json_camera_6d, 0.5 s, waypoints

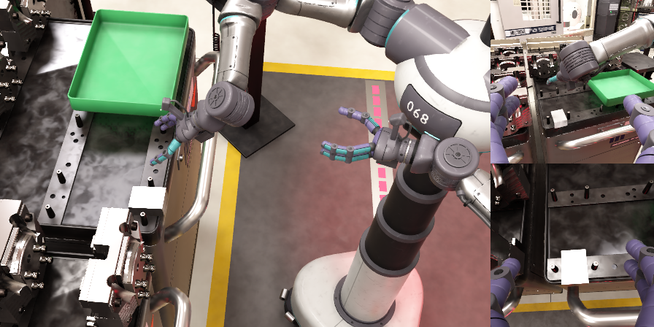R -155 -38 1046, -76 34 56, 7 -81 58, 72, tips 0 -42 96, 8 41 97, -8 41 97. L 136 -50 869, -92 -30 26, 40 -70 59, 72, tips 0 42 96, 8 -41 97, -8 -41 97. Camera 1940, 3 -58 -81
{"right": {"position": [-0.155, -0.038, 1.046], "rotation": [-0.650, -0.481, -0.588, 0.070, -0.809, 0.584], "gripper": 0.072, "thumb": [0.000, -0.042, 0.096], "index": [0.008, 0.041, 0.097], "middle": [-0.008, 0.041, 0.097]}, "left": {"position": [0.136, -0.050, 0.869], "rotation": [-0.005, -0.645, -0.764, 0.399, -0.702, 0.590], "gripper": 0.072, "thumb": [0.000, 0.042, 0.096], "index": [0.008, -0.041, 0.097], "middle": [-0.008, -0.041, 0.097]}}

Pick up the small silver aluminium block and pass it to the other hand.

{"right": {"position": [-0.159, 0.034, 1.146], "rotation": [-0.649, -0.481, -0.589, 0.070, -0.809, 0.584], "gripper": 0.072, "thumb": [0.000, -0.042, 0.097], "index": [0.008, 0.041, 0.097], "middle": [-0.008, 0.041, 0.097]}, "left": {"position": [0.133, 0.022, 0.970], "rotation": [-0.005, -0.645, -0.764, 0.399, -0.702, 0.590], "gripper": 0.072, "thumb": [0.000, 0.043, 0.096], "index": [0.008, -0.042, 0.097], "middle": [-0.008, -0.042, 0.097]}}
